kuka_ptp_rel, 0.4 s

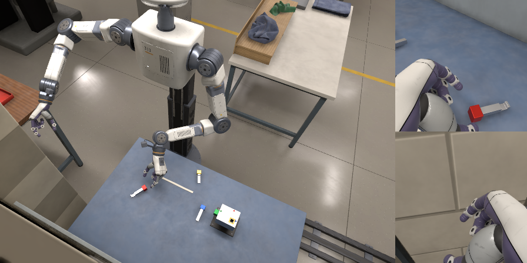R joints 3 76 -27 100 53 -12 71, 549 -403 198, 36 57 -74, 90 -43 11, 37, tips 14 11 124, 15 82 125, 6 43 74, -10 40 66, -21 39 60. L joints 2 20 -42 106 148 73 -54, 499 133 69, 56 -31 -76, -49 -87 0, 37, tips 15 -11 124, 15 -82 126, 6 -43 75, -9 -41 66, -21 -39 60. Torso joints 910. Base. Camera 899 510 1224, -55 -20 -81, -43 90 6

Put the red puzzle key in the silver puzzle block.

R: PTP_REL {A1 -0.19, A2 0.00, A3 0.20, A4 0.10, A5 -0.19, A6 -0.04, A7 0.16}
R: GRIP(37.0)
L: PTP_REL {A1 1.46, A2 -2.19, A3 -0.55, A4 -7.43, A5 -1.63, A6 -4.17, A7 2.84}
L: GRIP(25.7)
L: SET_thumb({thumb_x 0.1, thumb_y -4.9, thumb_z 0.3})
L: SET_index({index_x -0.3, index_y 7.1, index_z 0.0})
